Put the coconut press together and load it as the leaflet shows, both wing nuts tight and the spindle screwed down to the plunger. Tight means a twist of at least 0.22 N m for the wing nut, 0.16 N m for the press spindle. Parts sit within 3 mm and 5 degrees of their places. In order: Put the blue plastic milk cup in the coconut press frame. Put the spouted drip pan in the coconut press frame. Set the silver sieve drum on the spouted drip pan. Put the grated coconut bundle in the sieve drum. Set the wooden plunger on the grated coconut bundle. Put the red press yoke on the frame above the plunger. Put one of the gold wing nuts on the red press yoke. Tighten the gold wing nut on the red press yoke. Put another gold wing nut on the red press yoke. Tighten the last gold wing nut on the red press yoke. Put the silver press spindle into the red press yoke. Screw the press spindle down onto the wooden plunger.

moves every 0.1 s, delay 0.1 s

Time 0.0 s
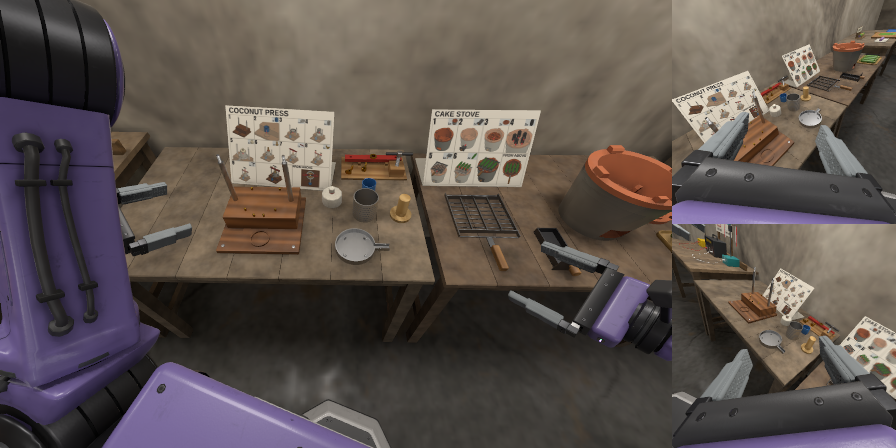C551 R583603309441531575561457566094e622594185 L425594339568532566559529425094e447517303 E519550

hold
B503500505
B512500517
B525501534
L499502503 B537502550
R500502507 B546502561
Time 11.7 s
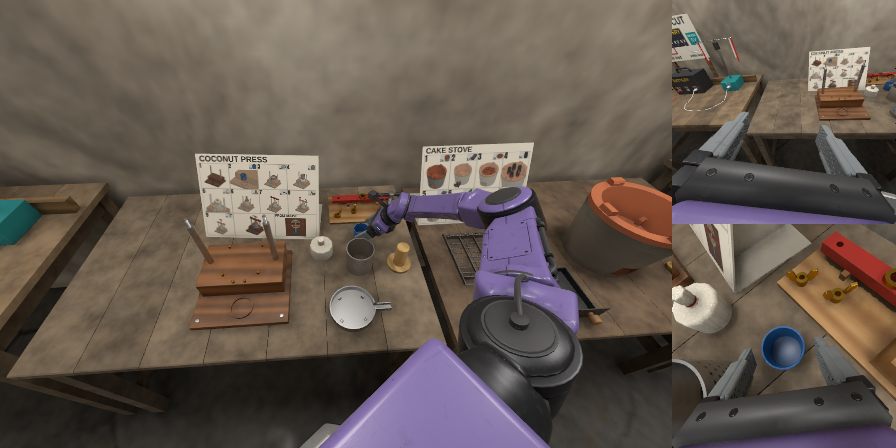C548 R524685412448581528547500588082e580587336 L369595227482532593595529508094e411518226 E462547

R491514504
R495508502
hold
hold
hold
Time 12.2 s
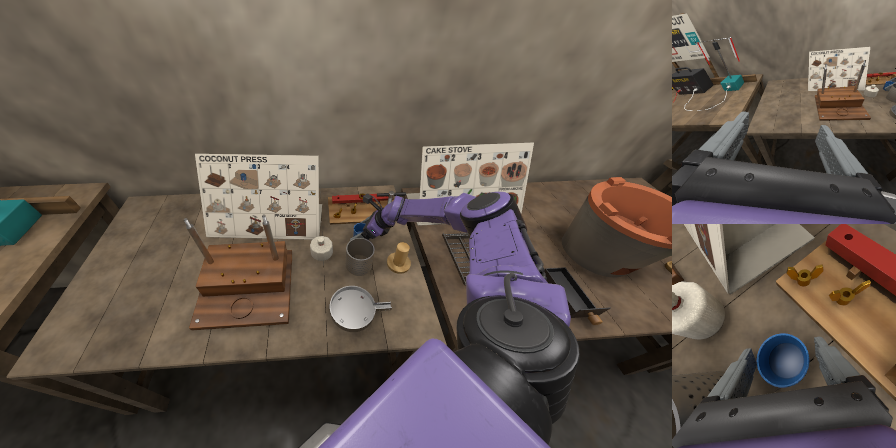C548 R521689414448581528547500588082e574592337 L369595227482532593595529508094e411518226 E462547

R500500500499500500460
R500500500499500500460
R500500500500500500460
R500500500500500500490
R500500500500500500490
R500500500500500500490
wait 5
R500496500
R500490500
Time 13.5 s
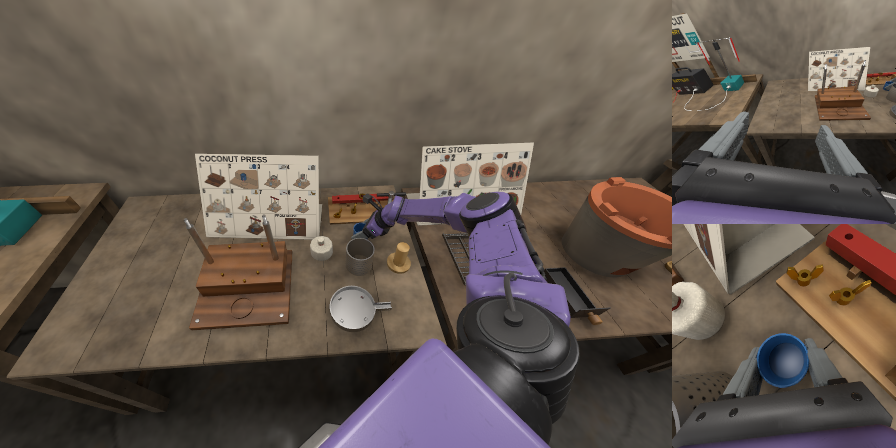C548 R521689414448581528547500588058e574592337 L369595227482532593595529508094e411518226 E462547

R500481500
R500474500
R500474499
R500479500
R500487500
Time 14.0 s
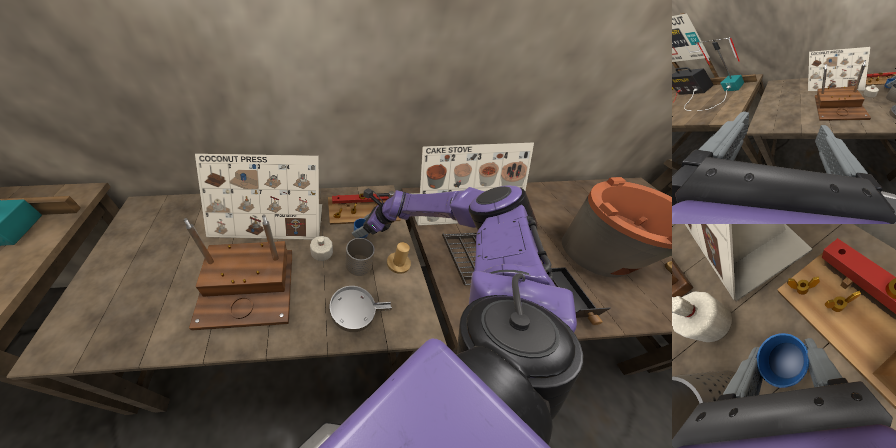C548 R521682414448581528547500588058e577587337 L369595227482532593595529508094e411518226 E462547

hold
hold
hold
hold
R497493497500501500500
R493485493500503500500
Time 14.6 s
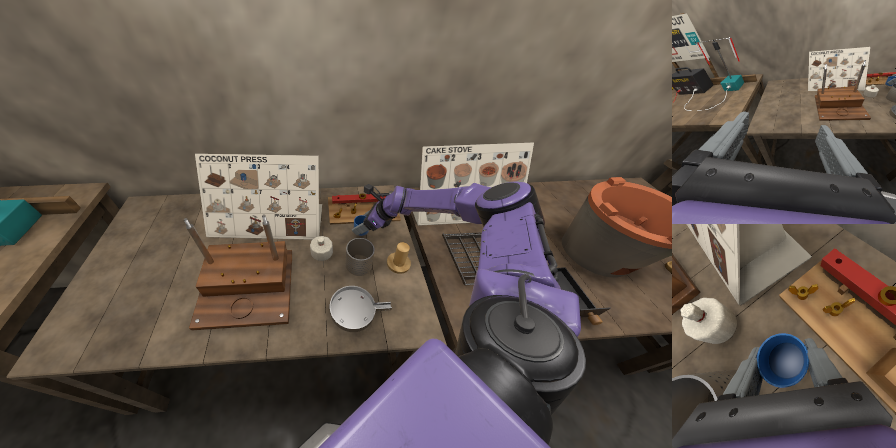C548 R521679414448581528547500588058e578586337 L369595227482532593595529508094e411518226 E462547

R486471486500505499500
R478460479499507499500e520475492
R470457472499509499500
R463462466499510500500
R455474459499510500500
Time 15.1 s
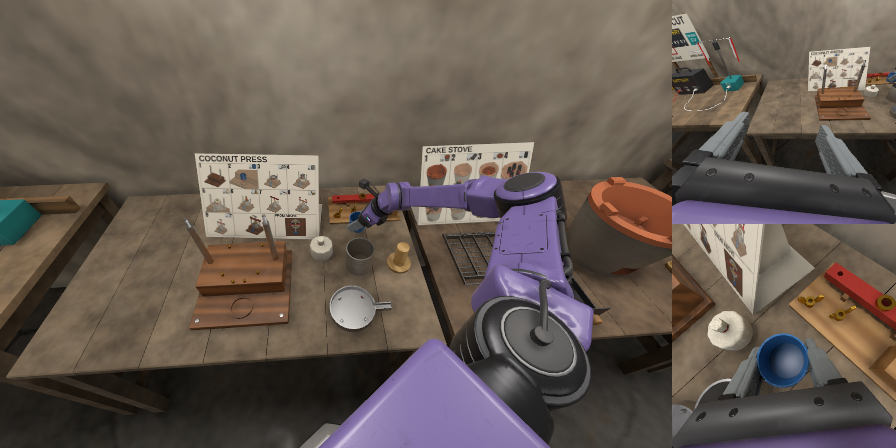C548 R516668408451581531553500585058e584578334 L369595227482532593595529508094e411518226 E462547

R449486455500510500500
R446495451500511500500e488493508
R444499450500511500500e481498512
R444500450500511501500
R444500450500511501500
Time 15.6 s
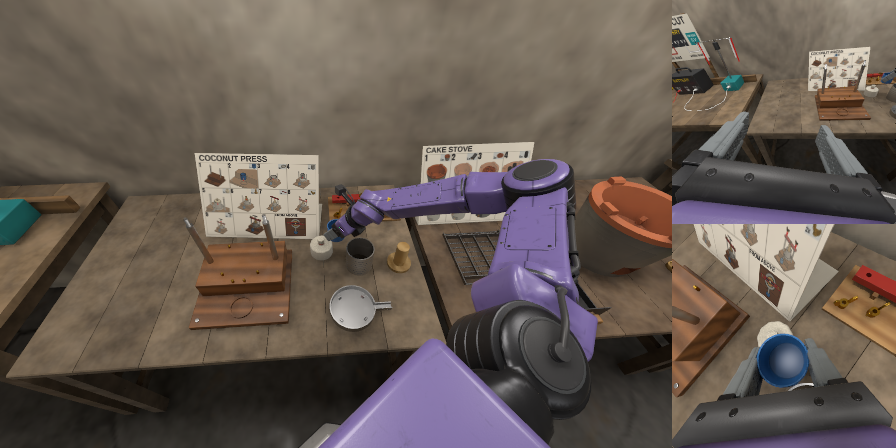C548 R497662391456582537565500576058e582573335 L369595227482532593595529508094e411518226 E462547

R444501450501511501500
R444501450501511501500
R444502449501511501500
R444501449500511501500
R444501448500511501500
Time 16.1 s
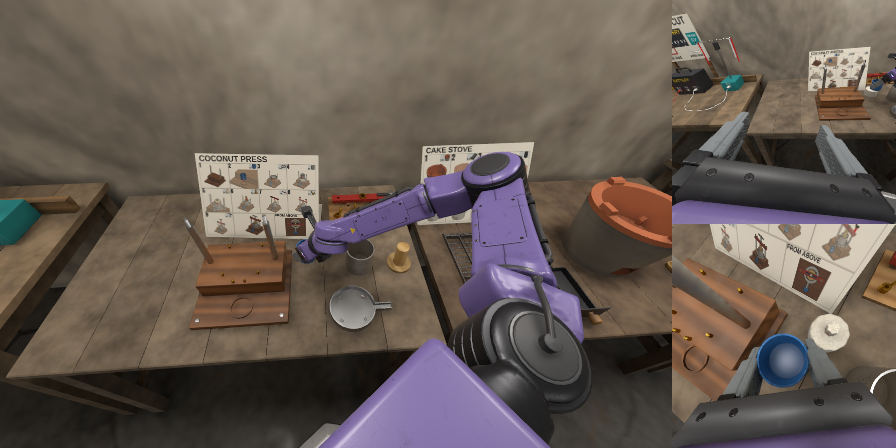C548 R475663372462582544575500566058e567574342 L369595227482532593595529509094e411518226 E462547

R444501449500511501500
R445502449500510500500
R444502449500510500500
R445503449500510500500
R446506452500511500500
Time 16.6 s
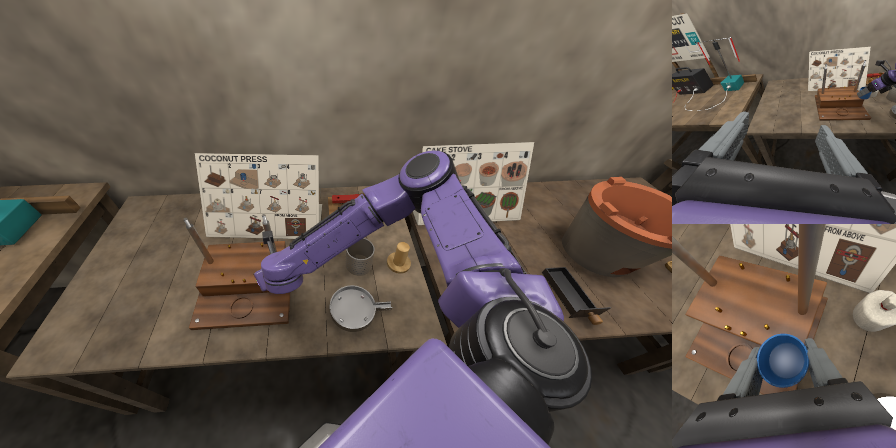C548 R452664352468581549584500554058e539576345 L369595227482532593595529509094e411518226 E462547

R449517465501510501500
R454529480501510501500
R464536496501508501500
R475537507
R487529513500503501500
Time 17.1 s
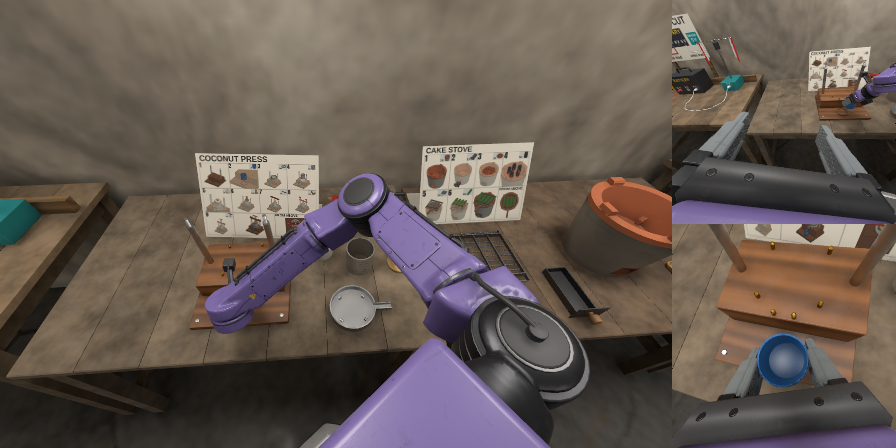C548 R433671340475581553591500542058e514584338 L369595227482532593595529509094e411518226 E462547

R495520513
R499511510
hold
hold
hold
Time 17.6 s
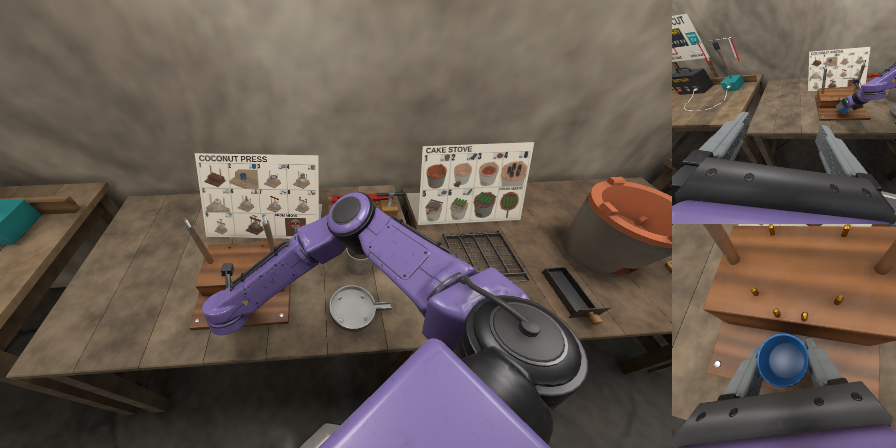C548 R429679343476581554592501539058e510590335 L369595227482532593595529508094e411518226 E462547

hold
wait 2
R500504500
R499509501
R499514501
R499514501
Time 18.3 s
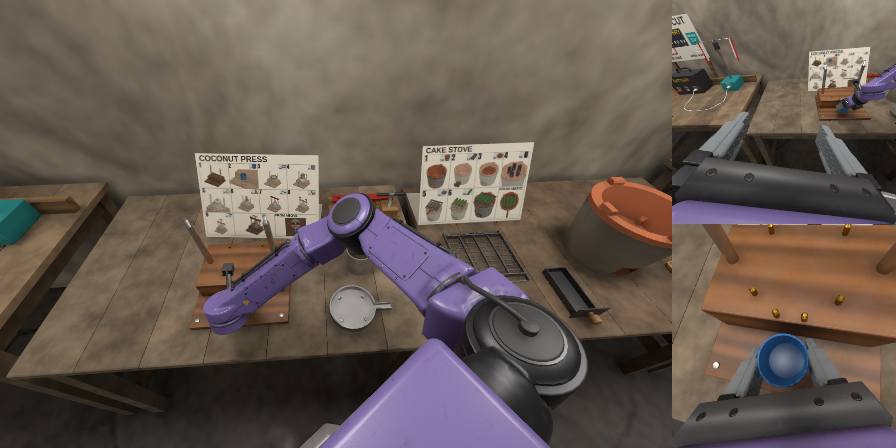C548 R429680344476581554592501539058e510591335 L369595227482532593595529508094e411518226 E462547

R500512500
hold
R500504499
hold
hold
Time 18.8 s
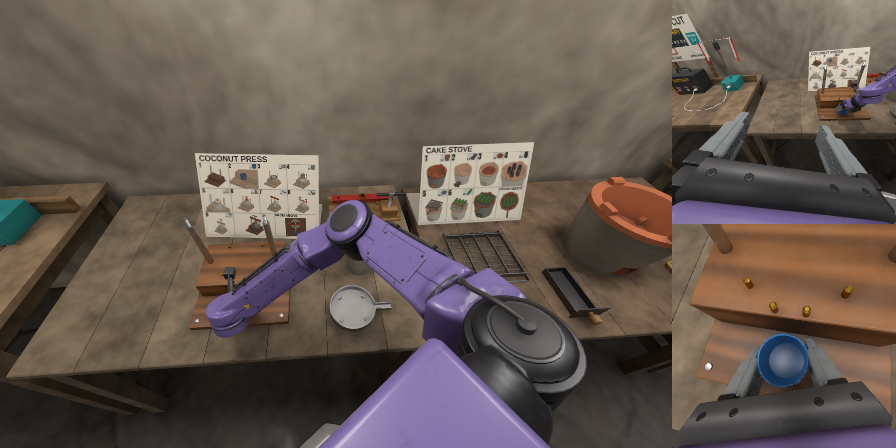C548 R429684344476581554592501539058e509594333 L369595227482532593595529508094e411518226 E462547

R500502500500500500500
hold
hold
R501502500500500501514
R501502500500500501512
hold
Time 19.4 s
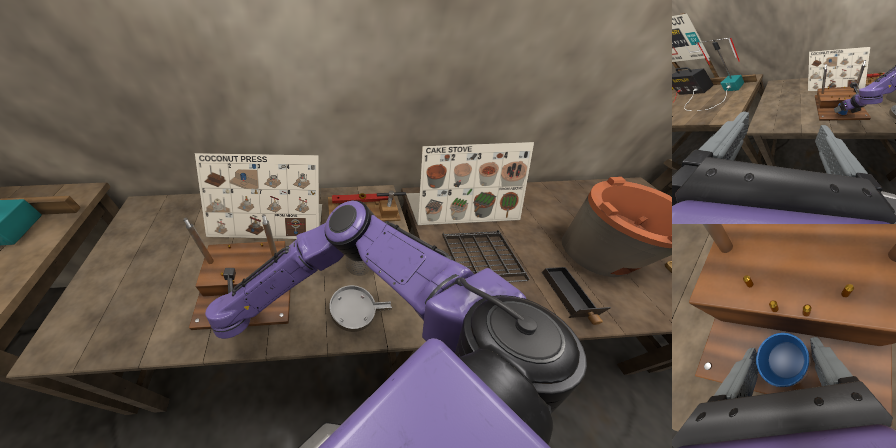C548 R429685344476580555592501539072e509594333 L369595227482532593595529508094e411518226 E462547

hold
R501497498
R502492495
R505483489
R508472481
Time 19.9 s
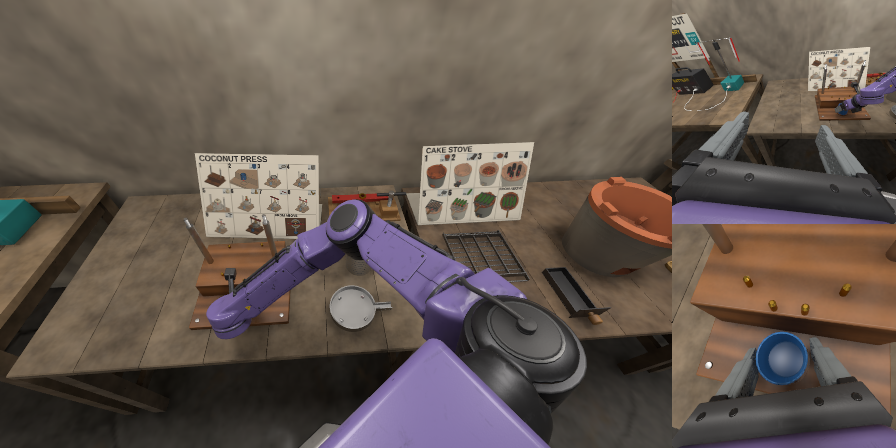C548 R429684343476580555592501539070e510594334 L369595227482532593595529508094e411518226 E462547

R512461478499498499500
R516455479498494497500
R528460487498489496500
R545474495498484495500
R561488502497481494500
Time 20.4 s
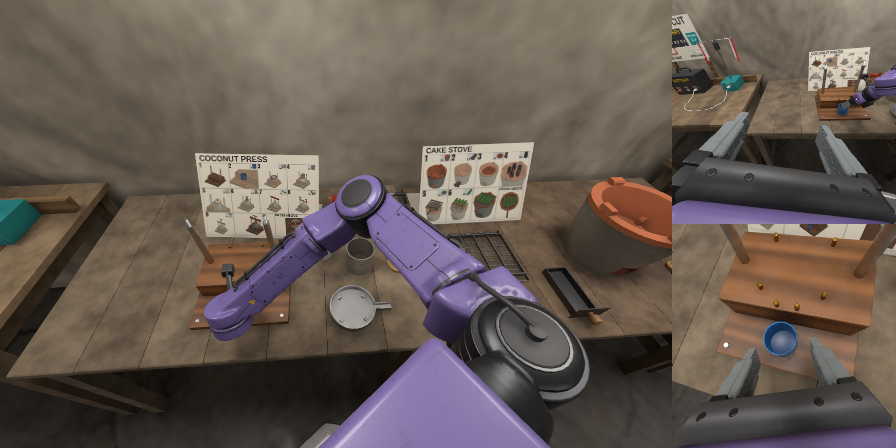C548 R436669336474581552589500546070e514583338 L369595227482532593595529508094e411518226 E462547

R570496505497479494500
R574500505497478495478
R575501505497477495500
R576501504497477495500
R575501504497477495500
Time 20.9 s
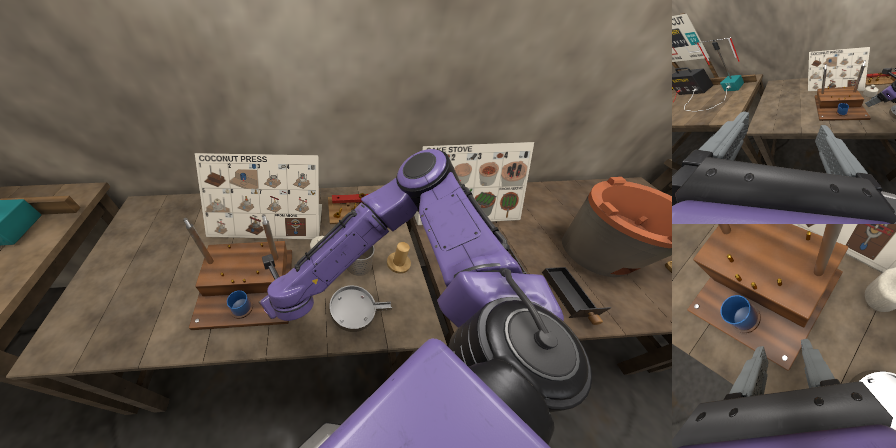C548 R463667338466585540572496570048e541575345 L369595227482532593595529508094e411518226 E462547

R576501504496478495500
R576501504496478495500e597498467
R574500504496478495500e599506455 Le500500501
R571500503497479495500
R567501502497479496500
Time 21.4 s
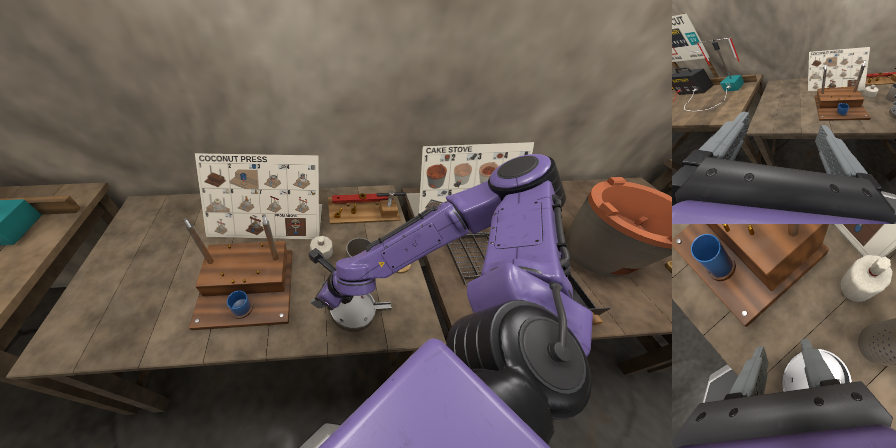C548 R493668340463589525547495588048e579572337 L369595227482532593595529508094e411518226 E462547

R566502501497479496500e582548409
R569502501496478497500e564540407
R574502502497478496500e546522415
R578502505497477495500e532506429
R578506506497477495500
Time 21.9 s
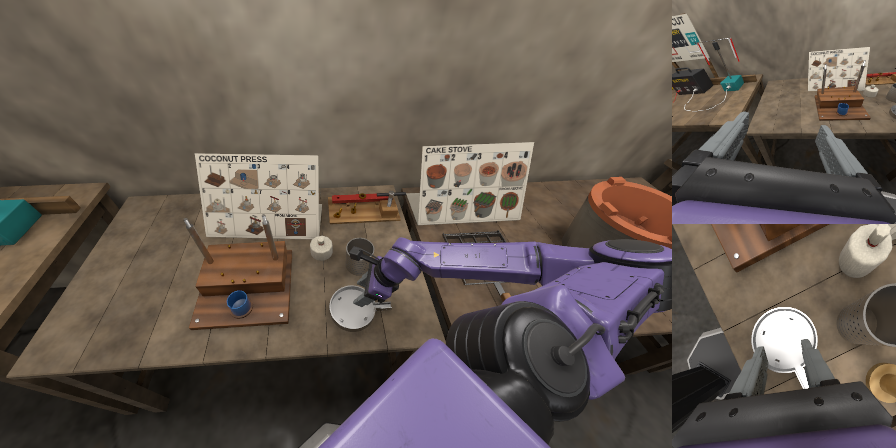C548 R519668341462592511520497598048e609586304 L369595227482532593595529508094e411518226 E462547

R570510505497478496500
R553516504498483498500
R532519503498489499500
R514520501
R503518501
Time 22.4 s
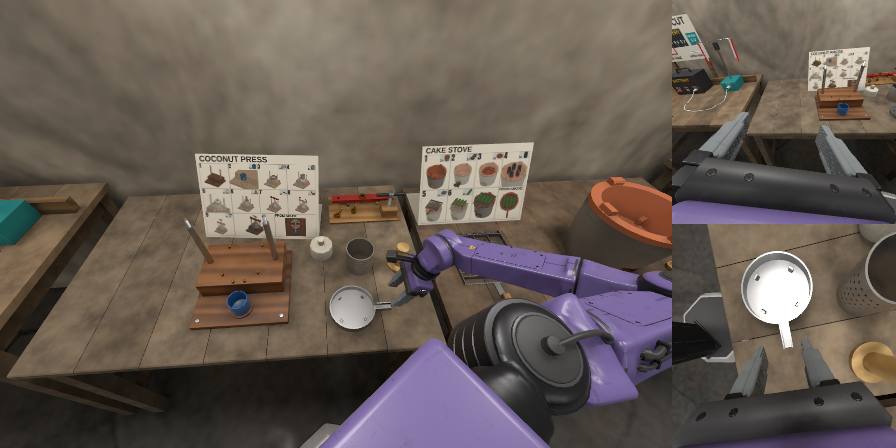C548 R541673342464593499496500600048e615585289 L369595227482532593595529508094e411519226 E462547

R498513500
R498509500
hold
hold
hold
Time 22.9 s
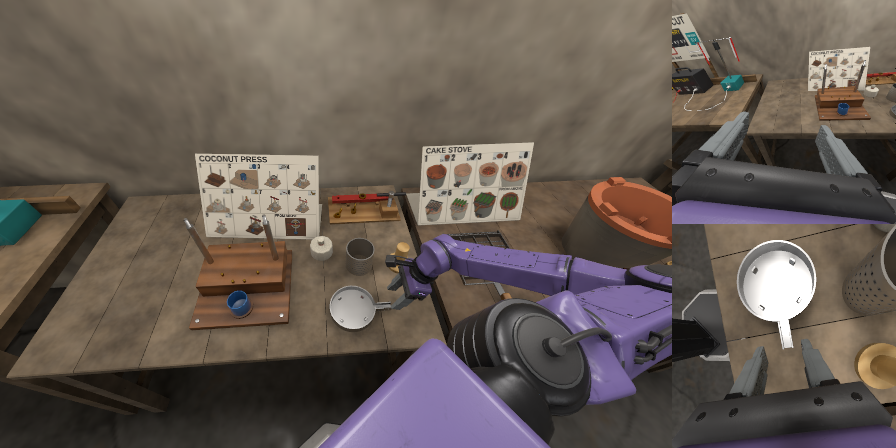C548 R541678342464593498495500600048e614586292 L369595227482532593595529508094e411519226 E462547

R498505500
R496511501
R492520501501499500500
R490526502
R489529501
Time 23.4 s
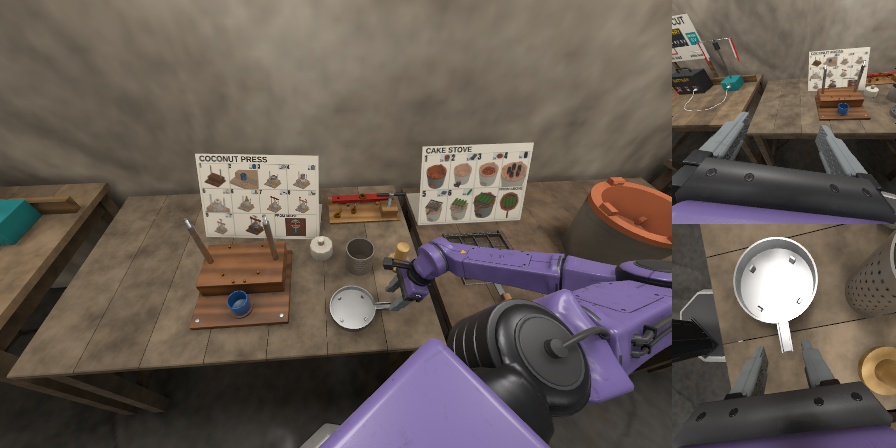C548 R540681343464593498495500600048e613586295 L369595227482532593595529508094e411519226 E462547

R489527501500500500500
R491523500
R493518500
R496512500
hold
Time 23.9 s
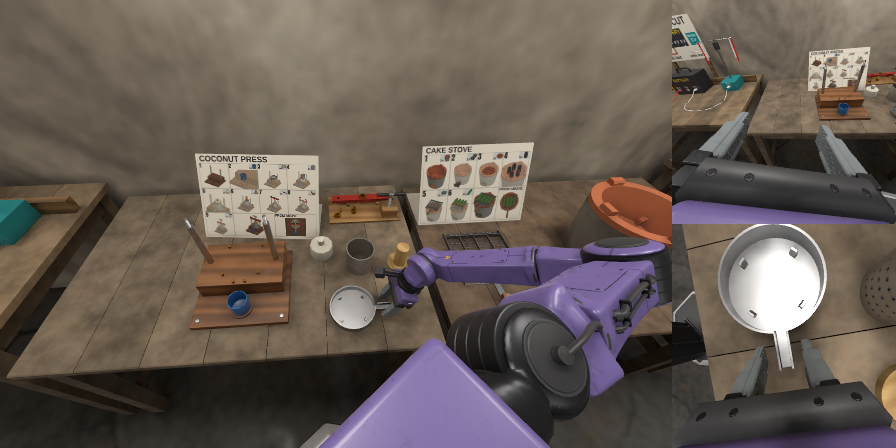C548 R536691343464593498494500600048e609586306 L369595227482532593595529508094e411519226 E462547

R499503499
hold
hold
R500500500500500500460
R500500500500500500460
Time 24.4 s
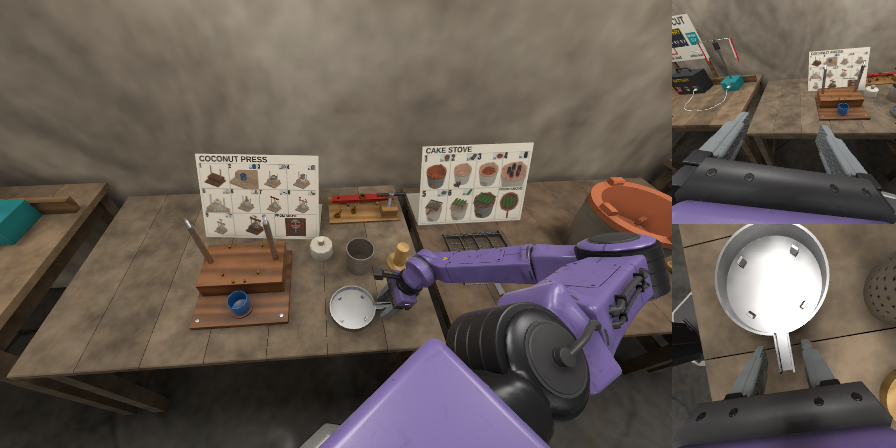C548 R535692343464593498494500600048e608586308 L369595227482532593595529508094e411519226 E462547

R500500501500500500463
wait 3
R500496500
R500490500
R500479500
R500470500
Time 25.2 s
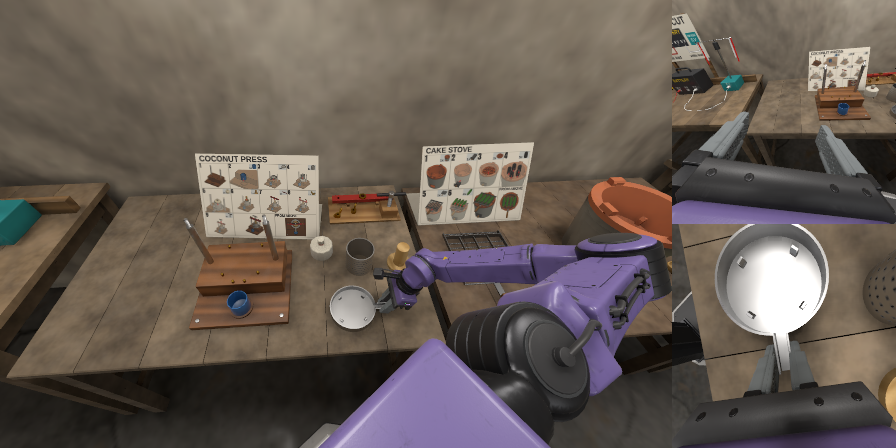C548 R536692342465594498494500600020e608586307 L369595227482532593595529508094e411519226 E462547

R500469499
R500474499
R500483500
hold
hold
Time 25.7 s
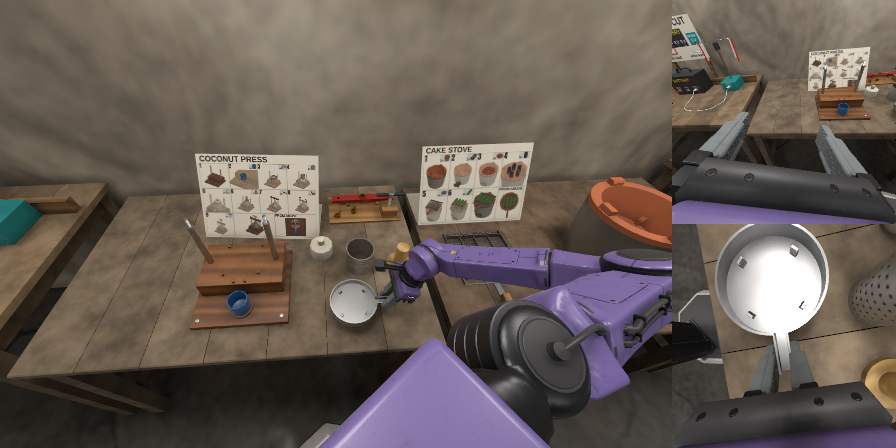C548 R536682343465594498494500600020e612586300 L369595227482532593595529508094e411519226 E462547

hold
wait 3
R498499499500500502500
hold
hold
hold
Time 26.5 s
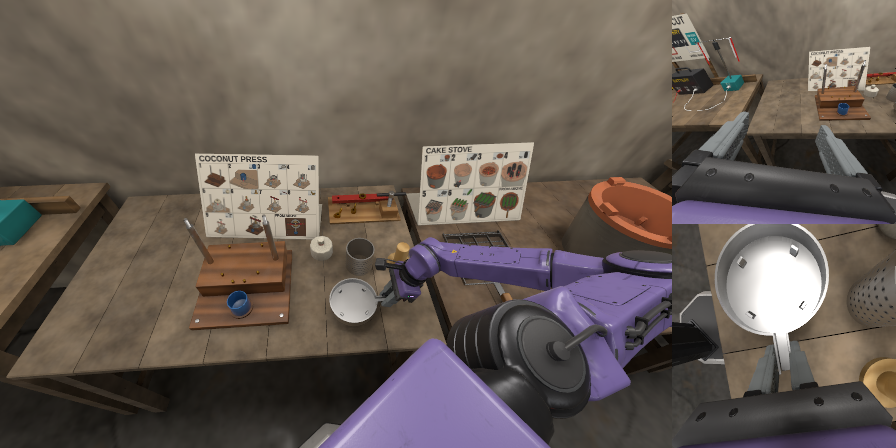C548 R536681342464593498494500600020e612586299 L369595227482532593595529508094e411519226 E462547

hold
R495495499500502501500
R488490499500505500500
R475479497499511499500
R464470496499516498500
R454464493498520497500
R448463492498522498500
